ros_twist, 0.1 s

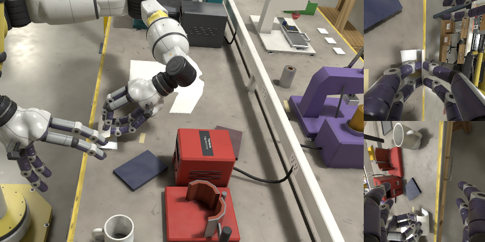R 684 -2 1000, 51 39 -77, -61 -47 -64, 202, tips 29 -117 235, 29 117 235, -29 117 235, -29 -117 235. L 601 258 948, -54 -52 -66, -53 -40 75, 0, tips 29 4 232, 29 -13 237, -29 -11 236, -29 7 233. Camera 1296 -502 1842, -35 68 -64, 83 54 12

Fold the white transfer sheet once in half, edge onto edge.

right_twist: {linear: {x: 0.000, y: 0.000, z: 0.000}, angular: {x: 0.00, y: 0.00, z: 0.00}}
right_gripper: {position: 0.202}
right_thumb: {thumb_x: 0.000, thumb_y: 0.000, thumb_z: 0.000}
right_index: {index_x: 0.000, index_y: 0.000, index_z: 0.000}
right_middle: {middle_x: 0.000, middle_y: 0.000, middle_z: 0.000}
right_ring: {ring_x: 0.000, ring_y: 0.000, ring_z: 0.000}
left_twist: {linear: {x: 0.028, y: 0.020, z: -0.020}, angular: {x: 0.15, y: -0.16, z: -0.01}}
left_gripper: {position: 0.000}
left_thumb: {thumb_x: 0.000, thumb_y: 0.000, thumb_z: 0.000}
left_index: {index_x: 0.000, index_y: 0.000, index_z: 0.000}
left_middle: {middle_x: 0.000, middle_y: 0.000, middle_z: 0.000}
left_ring: {ring_x: 0.000, ring_y: 0.000, ring_z: 0.000}
